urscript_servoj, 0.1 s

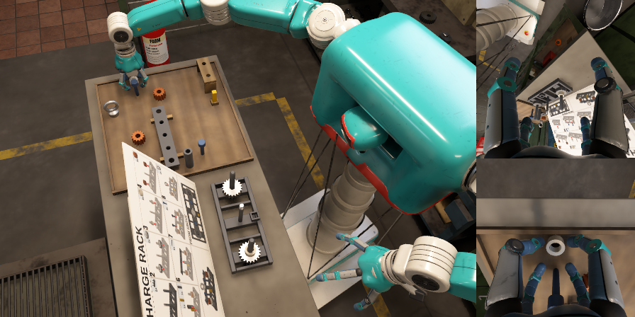R joints 59 72 -70 44 -80 76 42, 483 -645 31, 0 0 -100, -51 86 0, 50, tips 0 -31 123, 32 0 123, 0 32 123, -32 0 123. L joints 122 88 -120 138 -75 44 134, 351 230 189, 18 -36 -92, 33 90 -28, 126, tips 0 73 123, 73 0 123, 0 -73 123, -73 0 123. Torso joints 456. Camera 699 290 1005, -31 -43 -85, -85 53 3
servoj([1.0272, 1.2504, -1.2198, 0.7642, -1.4049, 1.3332, 0.7386]) # right
rq_move(155) # right
set_thumb([0.000, -0.031, 0.123]) # right
set_index([0.032, 0.000, 0.123]) # right
set_middle([0.000, 0.032, 0.123]) # right
set_ring([-0.032, 0.000, 0.123]) # right
servoj([2.1340, 1.5365, -2.0860, 2.4006, -1.3058, 0.7677, 2.3387]) # left
rq_move(0) # left
set_thumb([0.000, 0.073, 0.123]) # left
set_index([0.073, 0.000, 0.123]) # left
set_middle([0.000, -0.073, 0.123]) # left
set_ring([-0.073, 0.000, 0.123]) # left
set_torso([0.456])

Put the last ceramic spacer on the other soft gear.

servoj([1.0215, 1.2408, -1.2197, 0.7530, -1.4048, 1.3246, 0.7333]) # right
set_index([0.032, 0.000, 0.124]) # right
